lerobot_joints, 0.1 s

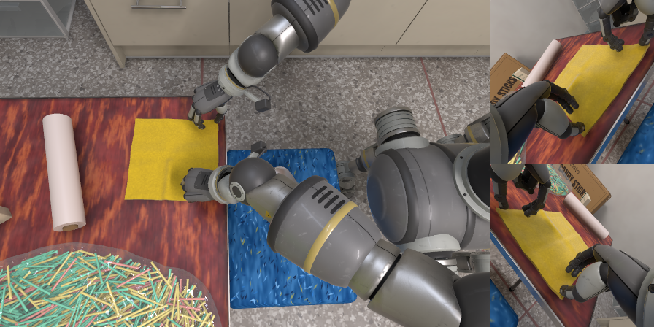R joints 56 30 -61 70 22 -33 36, 686 -160 602, 6 1 -100, 96 26 6, 22, tips 13 22 105, 20 57 106, 5 57 105, -8 34 56, -17 33 50. L joints 64 10 -69 57 19 -40 41, 694 0 602, 0 0 -100, -95 32 0, 23, tips 12 -21 105, 20 -57 105, 5 -57 105, -8 -34 56, -18 -33 50. Torso joints 172. Camera 642 172 1194, -5 -36 -93, -100 4 4
{"right_j1.pos": 56.2, "right_j2.pos": 30.3, "right_j3.pos": -60.9, "right_j4.pos": 69.8, "right_j5.pos": 22.2, "right_j6.pos": -33.2, "right_j7.pos": 35.8, "right_grip.pos": 28, "right_thumb_x.pos": 12.6, "right_thumb_y.pos": 21.9, "right_thumb_z.pos": 104.7, "right_index_x.pos": 19.6, "right_index_y.pos": 56.6, "right_index_z.pos": 105.5, "right_middle_x.pos": 5.1, "right_middle_y.pos": 57.3, "right_middle_z.pos": 105.4, "right_ring_x.pos": -8.3, "right_ring_y.pos": 33.9, "right_ring_z.pos": 55.6, "right_little_x.pos": -17.5, "right_little_y.pos": 32.9, "right_little_z.pos": 49.9, "left_j1.pos": 63.8, "left_j2.pos": 10.5, "left_j3.pos": -69.2, "left_j4.pos": 56.7, "left_j5.pos": 19.1, "left_j6.pos": -39.7, "left_j7.pos": 41.4, "left_grip.pos": 29, "left_thumb_x.pos": 12.4, "left_thumb_y.pos": -21.4, "left_thumb_z.pos": 104.8, "left_index_x.pos": 19.9, "left_index_y.pos": -57.2, "left_index_z.pos": 105.2, "left_middle_x.pos": 4.9, "left_middle_y.pos": -56.9, "left_middle_z.pos": 105.3, "left_ring_x.pos": -8.4, "left_ring_y.pos": -33.6, "left_ring_z.pos": 55.6, "left_little_x.pos": -18.0, "left_little_y.pos": -33.0, "left_little_z.pos": 49.6, "t1.pos": 172.0}

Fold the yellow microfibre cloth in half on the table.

{"right_j1.pos": 58.2, "right_j2.pos": 28.5, "right_j3.pos": -62.8, "right_j4.pos": 65.3, "right_j5.pos": 26.9, "right_j6.pos": -33.7, "right_j7.pos": 33.4, "right_grip.pos": 27, "right_thumb_x.pos": 12.6, "right_thumb_y.pos": 22.0, "right_thumb_z.pos": 104.7, "right_index_x.pos": 19.7, "right_index_y.pos": 57.4, "right_index_z.pos": 104.8, "right_middle_x.pos": 5.1, "right_middle_y.pos": 57.5, "right_middle_z.pos": 105.4, "right_ring_x.pos": -8.3, "right_ring_y.pos": 33.9, "right_ring_z.pos": 55.9, "right_little_x.pos": -17.3, "right_little_y.pos": 33.0, "right_little_z.pos": 50.0, "left_j1.pos": 63.5, "left_j2.pos": 9.2, "left_j3.pos": -69.2, "left_j4.pos": 53.6, "left_j5.pos": 18.7, "left_j6.pos": -37.5, "left_j7.pos": 41.1, "left_grip.pos": 28, "left_thumb_x.pos": 12.4, "left_thumb_y.pos": -21.5, "left_thumb_z.pos": 104.8, "left_index_x.pos": 20.1, "left_index_y.pos": -56.5, "left_index_z.pos": 104.6, "left_middle_x.pos": 4.9, "left_middle_y.pos": -56.9, "left_middle_z.pos": 105.3, "left_ring_x.pos": -8.4, "left_ring_y.pos": -34.4, "left_ring_z.pos": 55.1, "left_little_x.pos": -17.8, "left_little_y.pos": -33.0, "left_little_z.pos": 49.6, "t1.pos": 171.7}
